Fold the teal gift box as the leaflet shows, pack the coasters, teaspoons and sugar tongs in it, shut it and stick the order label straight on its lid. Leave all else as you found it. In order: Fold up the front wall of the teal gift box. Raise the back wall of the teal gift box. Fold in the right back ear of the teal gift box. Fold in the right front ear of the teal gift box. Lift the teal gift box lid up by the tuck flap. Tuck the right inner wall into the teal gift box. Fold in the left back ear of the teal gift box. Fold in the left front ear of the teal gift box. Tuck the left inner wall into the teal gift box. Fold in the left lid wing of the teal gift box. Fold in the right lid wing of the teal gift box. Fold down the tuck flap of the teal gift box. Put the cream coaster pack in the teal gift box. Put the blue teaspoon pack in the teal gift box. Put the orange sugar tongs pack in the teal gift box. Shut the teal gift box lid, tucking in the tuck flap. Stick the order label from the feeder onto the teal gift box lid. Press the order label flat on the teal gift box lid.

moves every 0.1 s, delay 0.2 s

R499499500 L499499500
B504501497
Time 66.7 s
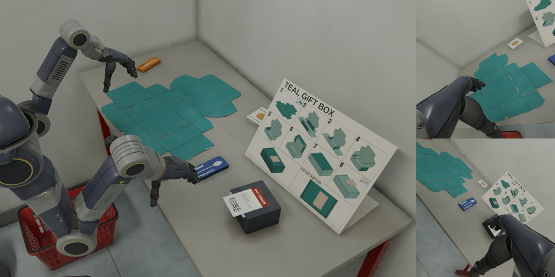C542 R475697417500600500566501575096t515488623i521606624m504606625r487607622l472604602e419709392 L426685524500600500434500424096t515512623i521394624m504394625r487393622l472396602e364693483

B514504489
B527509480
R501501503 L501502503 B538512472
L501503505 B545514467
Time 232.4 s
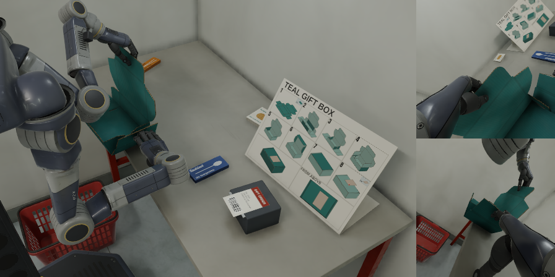C542 R448736482476588540455453576096t515464606i522630607m504629608r488632604l469625583e412710402 L427683548509600504405509469000t517438619i521425626m504433627r489434621l473413610e412678483

Rm499500500 Lr500503499
Lr500504499
Rm499501500
Rt496501502 Lr500502500
Rt485513509m500501500
Rt486522513
Rt488524511 Lr500499500
Rt497527509
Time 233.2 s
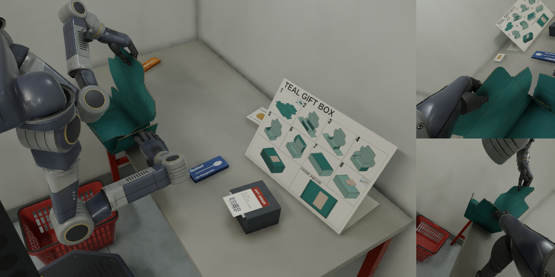C542 R448736482476588540455453576096t503475615i522630607m504629608r488631604l469625583e412710402 L427683548509600504405509470000t517438619i521425626m504433627r488435621l473413610e412678483

Rt503538507
Rt506541505 Lt498479486r500502500
hold
Rt504516500
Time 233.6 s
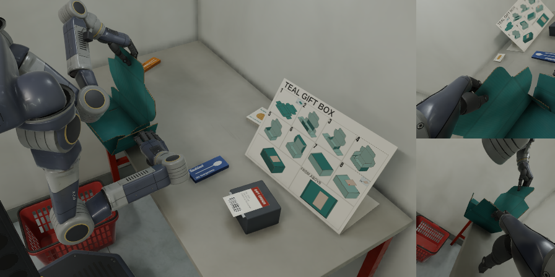C542 R448736482476588540455453576096t502516626i522630607m504629608r488631604l469625583e412710402 L427683548509600504405509469000t517438619i521425626m504433627r488434621l473413610e412678483

Lr500499500
Rt500499500
Rt499495500
hold
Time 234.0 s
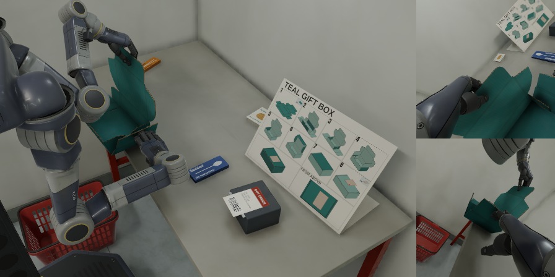C542 R448736482476588540455453576083t506531626i522630607m504629608r488631604l469625583e412710402 L427683548509600504405509469000t517438619i521425626m504432627r488434621l473413610e412678483

Rt499496500 Lr500502500
R498498502t499497501
R496496504500499500500
R495494507t500501500 Lr500498500
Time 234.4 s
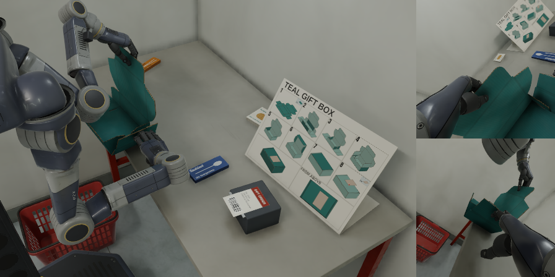C542 R448735482476588540455453576089t504526626i522630607m504629609r488631604l469625583e412710402 L427683548509600504405509469000t517438619i521425626m504433627r488434621l473413610e412678483

R494492509t501504499
R492490511500499500500
R491490512t500501500 Lr500503499
R491491512500499500500t499498500
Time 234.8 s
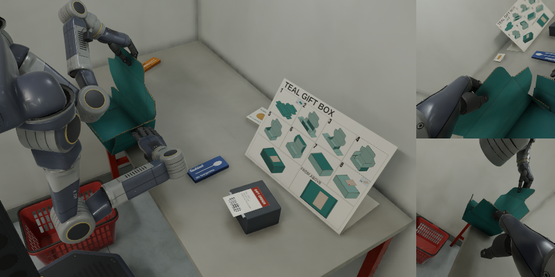C542 R445732487475588540454453575086t505528626i521629607m504629609r488631604l469625583e413710403 L427683548509600504405509469000t517438619i521425626m504432627r488433621l473413610e412678483

R491493513500498499500
R491493513
R491493512500498500500t500499500
R491494512500498500500t500499500 L498505500
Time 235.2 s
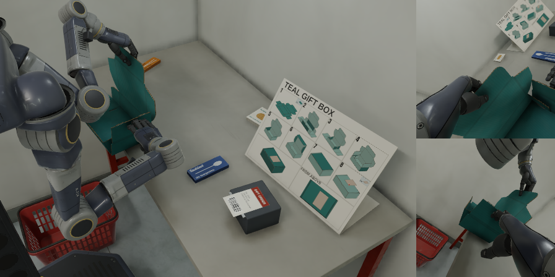C542 R442729492475589539452454574088t504526626i521629607m504630608r488631604l469625583e413710406 L427683548509600504405509469000t517438619i521425626m504433627r488434621l473413610e412678483

R491496512500498500500
R492498511
R492498511500499500500
R492499510
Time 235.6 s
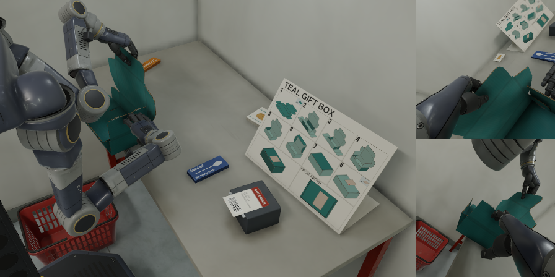C542 R438727497474589538450454573089t504526626i521629607m504630608r488631604l469625583e414710409 L427683548509600504405509470000t517438619i521425626m504433627r488434621l473413610e412678483

R492500509
R493500508501500500500
R493501508
R493502507501500501500
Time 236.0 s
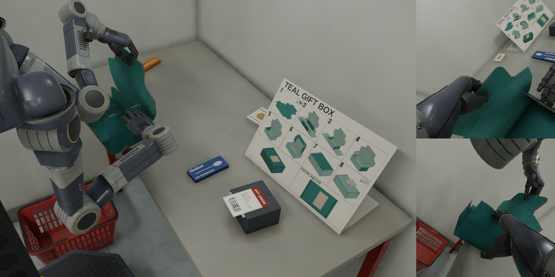C542 R435727501473588539450453573089t504525626i521629607m503629609r488631604l469625583e414710410 L427683548509600504405509469000t517438619i521425626m504433627r488434621l473413610e412678483

R493502507
R493503508
R493504508501499500500
R494504508
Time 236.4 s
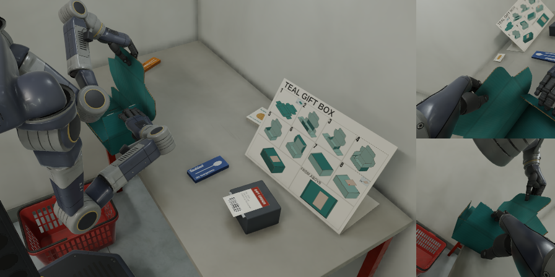C542 R433728504472588539450452572088t504525626i521630607m503628609r488631604l469625583e414710410 L427683548509600504405509469000t517438619i521425626m504433627r488434621l473413610e412678483

R494505507500500500500
R495504506
R496503504500500500500
R497502503
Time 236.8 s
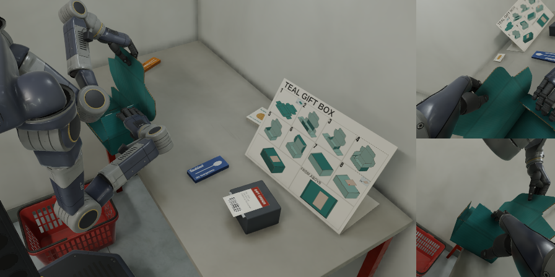C542 R431730507472587540450451571089t504525626i521630607m504628609r488631604l469625583e414710411 L427683548509600504405509469000t517438619i521425626m504433627r488434621l473413610e412678483

hold
hold
hold
Ri501494506m500494507r498495507l496493508
Rl499490511
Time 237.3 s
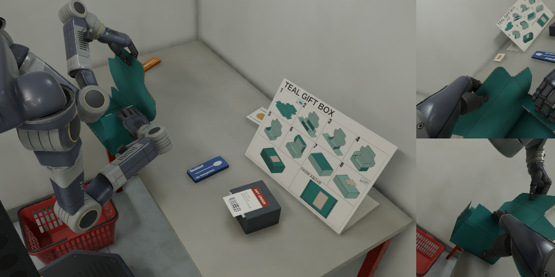C542 R430730507471587541451450571089t504525626i521629607m504629608r488631604l469625583e414710411 L427683548509600504405509469000t517438619i521425626m504433627r488434621l473413610e412678483

Ri501494506r499493507l500493508
Ri500493506m500496504r500489508l503495505
Ri499493505r501488507l503494505
Ri499493505m500497502r501488507l503492507
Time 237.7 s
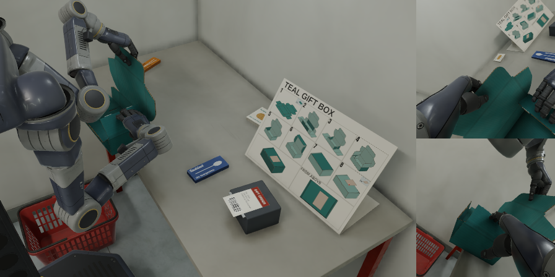C542 R430730507471586541450450571083t504526626i522621615m504626614r486621615l469616594e414710411 L427683548509600504405509470000t517438619i521425626m504433627r488434621l473413610e412678483

Ri499493505m500496503r501488505l502492506
Ri500493504m500496503r501487506l502493505
Rt501501500i500492504r501486505 Lt497480486
Rt501504500i500492504r501486505
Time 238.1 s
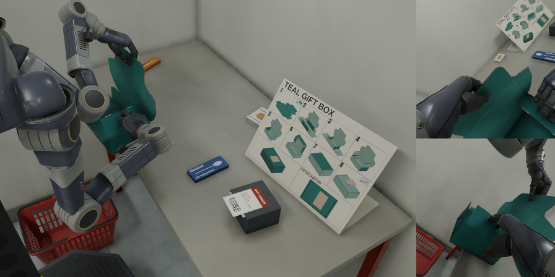C542 R430730507471586541450450571078t504526626i522614620m504622618r487609621l472606602e414710411 L427683548509600504405509470000t517438619i521425626m504433627r488434621l473413610e412678483

Rt502508499i500493504r501485504
Rt502510498r500487502
Rt502509497r499493500
Ri500498501r499500498
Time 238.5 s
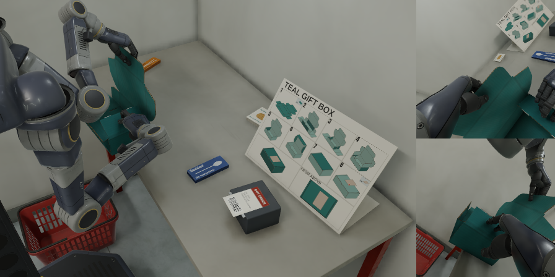C542 R430730508471586542450449571064t506535625i522607624m504621618r488599624l472605602e414710411 L427683548509600504405509470000t517438619i521425626m504433627r488434621l473413610e412678483

Rt501502499r499509496
Rr499515495
Rr499514496
Rr500503500
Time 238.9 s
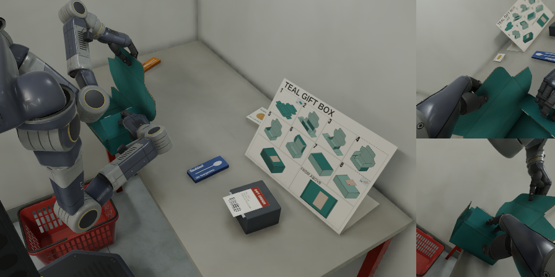C542 R430730507471586541450450571061t507538623i521607624m504621618r487607620l472605602e414710411 L427683548509600504405509469000t517438619i521425626m504433627r488434621l473413610e412678483

Rr501495503
hold
hold
R498502502r500498500
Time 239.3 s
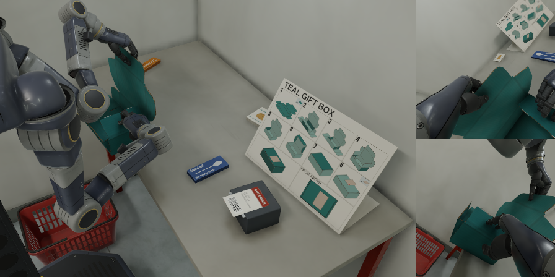C542 R430730507471586541450450571061t507538623i522607624m504621618r487609621l472605602e414710411 L427683548509600504405509469000t517438619i521425626m504433627r488434621l473413610e412678483

R496503504r500499500
R495503506500499499500
R495503506499499499500
R495503506e497499508
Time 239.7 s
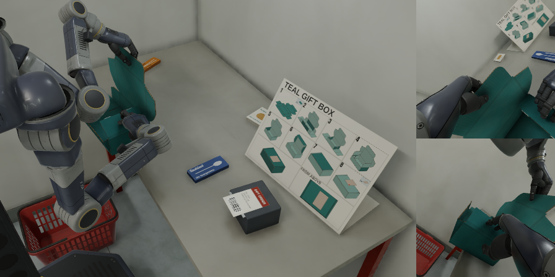C542 R429730509471586541450450570060t507538623i521605624m504621618r488607621l472605602e414710411 L427683548508600504405509469000t517438619i521425626m504433627r488434621l473413610e412678483

R495504506498499499500
R495507505496499497500
R496509504495500496500
R497509503495500496500
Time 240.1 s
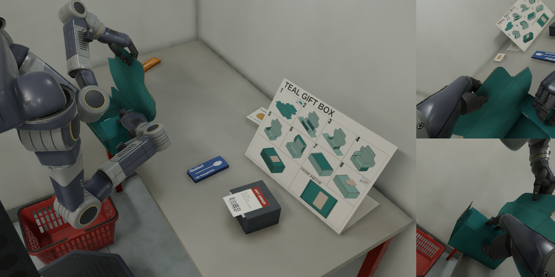C542 R428732511472588539449452571060t507538623i521606624m504621618r488607621l472605602e413710414 L427683548509600504405509469000t517438619i521425626m504433627r488434621l473413610e412678483

R497508502495500497500
R498507501496500497500
hold
R499505500
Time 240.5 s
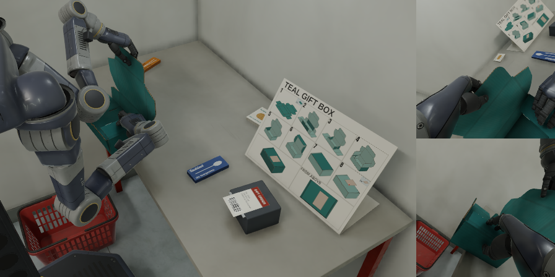C542 R427734512475591534447457573062t507538623i521608623m504621618r488607621l472605602e413709415 L427683548509600504405509469000t517438619i521425626m504433627r488434621l473413610e412678483

hold
Rr500499501
Rr500498501
hold
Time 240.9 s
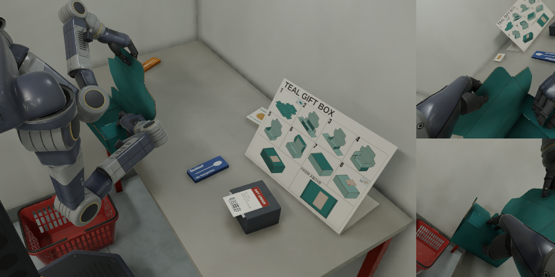C542 R427734512475591535447457573062t507538623i521608623m504621618r488607621l472605602e413709415 L427683548509600504405509469000t517438619i521425626m504433627r488434621l473413610e412678483

Rr500497501
hold
R499505500497500498500
R499506500496500498500r500497500
R498507500496500498500
R498507500496500498500r499497500
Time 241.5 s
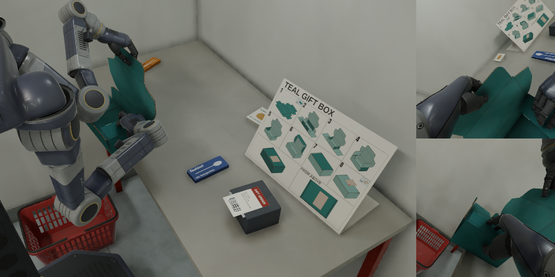C542 R427734512476591534447458573062t507538623i521608623m504621618r488607622l472605602e413709416 L427683548509600504405509469000t517438619i521425626m504433627r488434621l473413610e412678483

R499507500496500497500
R499508500496500497500
R499508500495500497500r500498501
R499509500r500498502
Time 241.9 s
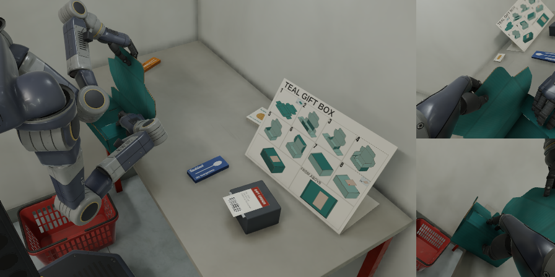C542 R427735512477592533446460574062t507538623i521609623m504621618r487607621l472605602e413709416 L427683548509600504405509469000t517438619i521425626m504433627r488435621l473413610e412678483

R499509500495500497500i500495502r500498503
R498510500r500497503
Rr500495503
R499500501500500500500r500493502 L499500501500500500500
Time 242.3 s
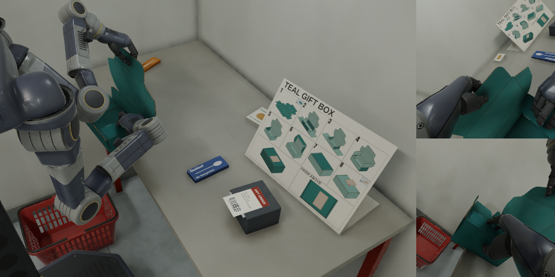C542 R427735512478592531445462575062t507538623i522610623m504621618r487609622l472605602e413709416 L427683548508600504405509469000t517438619i521425626m504433627r488435621l473413610e412678483

Rr500495500
Rr500501498
Rt504501500r500504496
Rt507502500
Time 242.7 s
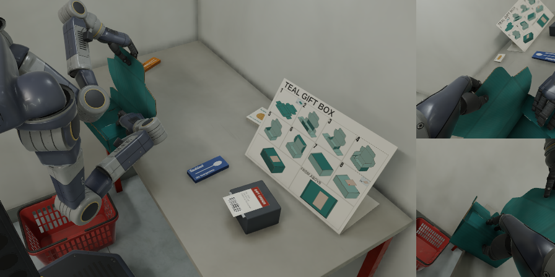C542 R427734512477592533446460574062t507537623i522607624m504621618r488606623l472605602e413709416 L427683548509600504405510470000t517439619i521425626m504433627r488435621l473413610e412678483

Rt510504498r500500499
Rt510506497r500498501
R500502499t508507496r500498502
R500502498t507509495 L499501499
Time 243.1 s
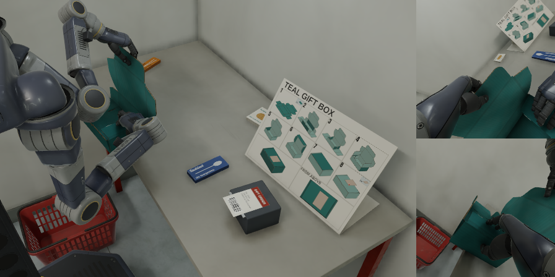C542 R427734512478592532446461574062t515538623i522608624m504621618r488609620l472605602e413709416 L427683548509600504405510470000t517439619i521425626m504433627r488435621l473413610e412678483

R501501498t506508497
R501499498t504506499
R500498498t503502502 L500502499
R500496499
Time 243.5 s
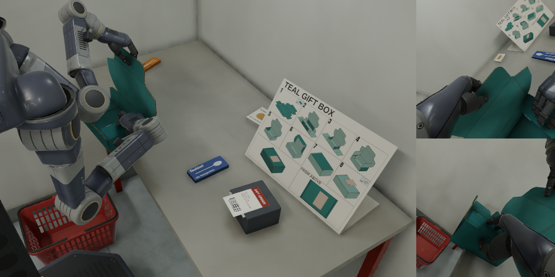C542 R428734512478592532445461574058t521542621i522609623m504621618r488608621l472605602e413709416 L427683548509600504405510470000t517439619i521425626m504433627r488435621l473413610e412678483

R499495499
R499495500t499494502 L499503499
R500496500t496490502
R500497500t495488502
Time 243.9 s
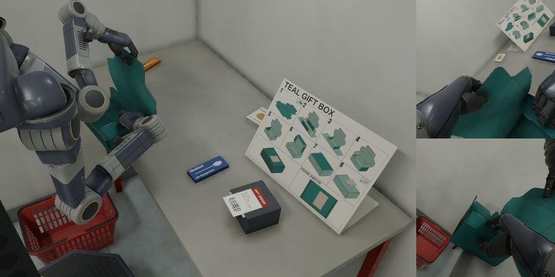C542 R428732511478592531446462575059t523540624i522607624m504621618r488607621l472605602e413709416 L427683548509599504405510470000t517439619i521425626m504433627r488435621l473413610e412678483

Rt498495501
Rt501502500
Rt502505499 L500500499500500500500
Rt502505499
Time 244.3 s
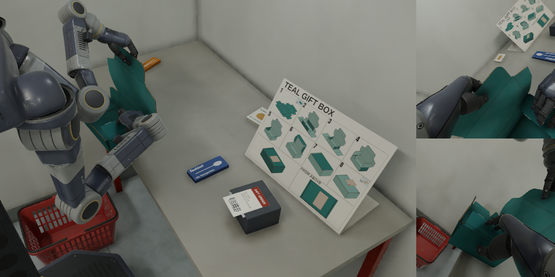C542 R428731512478592531445462575069t519530626i522606624m504621618r488607621l472605602e413709417 L427683548509599504405510470000t517439619i521425626m504433627r488435621l473413610e412678483

Lt498479486r500498501
L499500499
Rt500502500
hold
Rt499505498 L500502499
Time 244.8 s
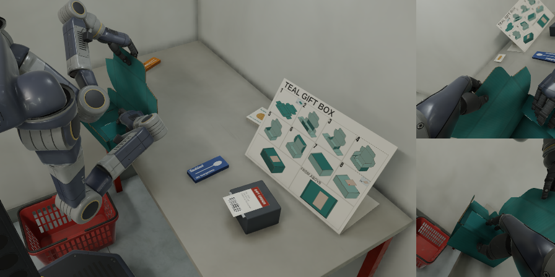C542 R428731512478592531445462575063t521535625i522606624m504621618r488607621l472605602e413709417 L427683548510599504405511470000t517439619i521425626m504433627r488433621l473413610e412678483

Rt499507497
Rt498505497 L500503499
Rt499505497
Rt499507496
Rt499508496
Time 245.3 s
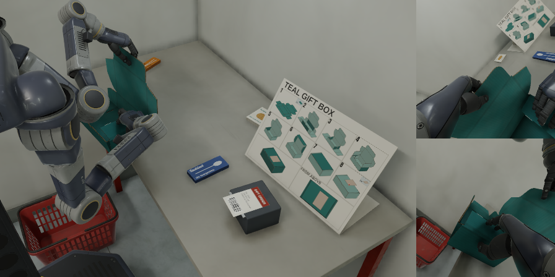C542 R428731512478592531445462575061t519538623i522606624m504621618r488607621l472605602e413709417 L427683548510599505405511470000t517439619i521425626m504433627r488433621l473413610e412679483

hold
R499499500 L499504498
hold
hold
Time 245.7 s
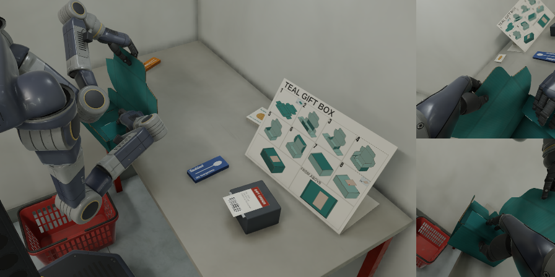C542 R428731511478592531446462575059t519540621i522606624m504621618r488607621l472605602e413709417 L427683548510599505405511470000t517439619i521425626m504433627r488433621l473413610e412679483

L500503499
hold
hold
hold
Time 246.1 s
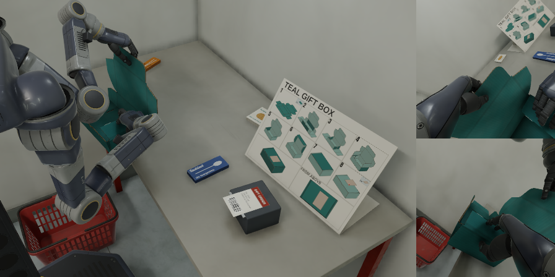C542 R428731511478592531446462575059t519540621i522606624m504621618r488607621l472605602e413709417 L427683548510599505405511470000t517439619i521425626m504433627r488433621l473413610e412679483

R499500500
hold
R499502499
R500503499
R500503499 L499504498
